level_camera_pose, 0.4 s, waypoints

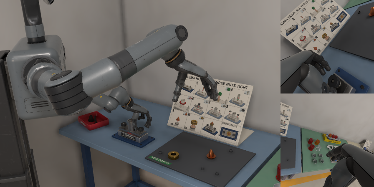R 144 414 1038, 0 100 0, 99 0 16, 96, tips 17 -13 122, 29 106 123, 6 107 125, -18 107 121. L -43 781 1588, 0 100 0, -90 0 -44, 43, tips 17 -17 124, 26 -76 124, 6 -76 125, -13 -40 67. Camera 853, -2 35 93, 100 7 0
R536603510500600500599500516096t500500500i500500500m500500500r500500500 L489695647500600500410500456043t500500500i500500500m500500500r500500500

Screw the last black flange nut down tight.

R536604510 L494695652500600500422500437032t500499500i500499500
